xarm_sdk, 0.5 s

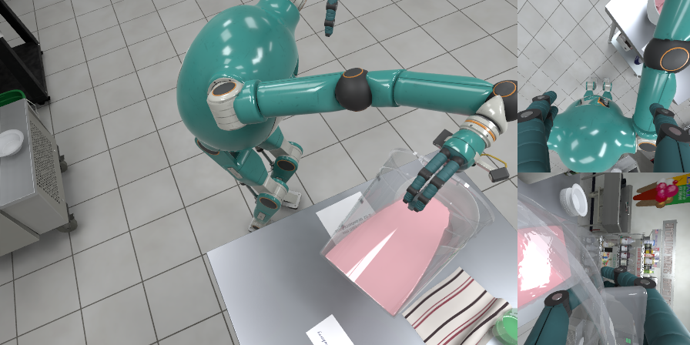R 557 -440 349, -43 -84 -32, -14 -29 95, 0, tips 0 -10 146, 12 4 146, -12 4 145. L 302 -45 418, 0 0 -100, 0 -100 0, 126, tips 0 75 145, 12 -74 147, -12 -74 147. Camera 500 -824 990, -30 46 -84, 92 37 -12
right.set_servo_cartesian([557.1, -439.9, 349.3, 108.7, 0.3, -27.0])
right.set_gripper_position(0)
right.move_thumb(0.0, -9.6, 145.7)
right.move_index(11.5, 3.7, 145.8)
right.move_middle(-11.5, 3.6, 145.4)
left.set_servo_cartesian([302.3, -45.2, 417.5, -180.0, 0.1, 0.0])
left.set_gripper_position(850)
left.move_thumb(0.0, 75.2, 145.4)
left.move_index(11.5, -74.1, 146.5)
left.move_middle(-11.5, -74.1, 146.5)

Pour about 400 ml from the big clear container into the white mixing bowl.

right.set_servo_cartesian([555.5, -438.0, 352.9, 107.6, 0.2, -27.0])
right.move_thumb(0.0, 17.9, 128.1)
right.move_index(11.5, -1.2, 143.9)
right.move_middle(-11.5, -2.2, 142.9)
left.set_servo_cartesian([301.0, -44.1, 417.9, -180.0, 0.0, 0.0])
